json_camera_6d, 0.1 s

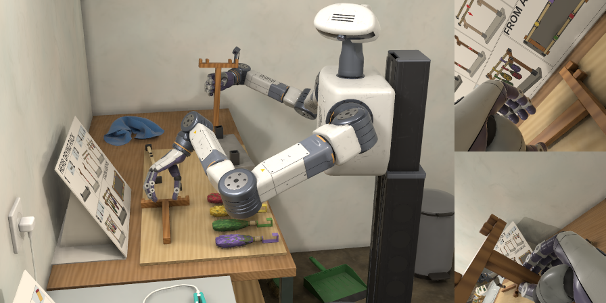R -33 -252 2248, 8 36 -93, -100 5 -6, 15, tips 13 36 125, 22 65 127, 4 67 128, -12 72 122, -28 73 109. L -181 129 1736, 6 100 3, 99 -6 10, 42, tips 15 -18 124, 21 -75 125, 4 -75 125, -12 -76 122, -27 -77 110. Base. Camera 827, -2 -93 -37
{"right": {"position": [-0.033, -0.252, 2.248], "rotation": [-0.026, -0.931, -0.365, -0.997, 0.053, -0.064], "gripper": 0.015, "thumb": [0.013, 0.036, 0.125], "index": [0.022, 0.065, 0.127], "middle": [0.004, 0.067, 0.128], "ring": [-0.012, 0.072, 0.122], "little": [-0.028, 0.073, 0.109]}, "left": {"position": [-0.181, 0.129, 1.736], "rotation": [-0.102, -0.021, 0.995, 0.993, -0.062, 0.101], "gripper": 0.042, "thumb": [0.015, -0.018, 0.124], "index": [0.021, -0.075, 0.125], "middle": [0.004, -0.075, 0.125], "ring": [-0.012, -0.076, 0.122], "little": [-0.027, -0.077, 0.110]}, "base": [0.000, 0.000, 0.000]}

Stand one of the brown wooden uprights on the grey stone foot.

{"right": {"position": [-0.034, -0.250, 2.249], "rotation": [-0.073, -0.923, -0.378, -0.995, 0.095, -0.038], "gripper": 0.000, "thumb": [0.015, 0.050, 0.120], "index": [0.021, 0.056, 0.124], "middle": [0.004, 0.061, 0.127], "ring": [-0.012, 0.072, 0.122], "little": [-0.027, 0.073, 0.109]}, "left": {"position": [-0.180, 0.129, 1.736], "rotation": [-0.102, -0.021, 0.995, 0.993, -0.061, 0.100], "gripper": 0.041, "thumb": [0.015, -0.019, 0.124], "index": [0.021, -0.075, 0.125], "middle": [0.004, -0.075, 0.125], "ring": [-0.012, -0.076, 0.122], "little": [-0.027, -0.077, 0.110]}, "base": [0.000, 0.000, 0.000]}
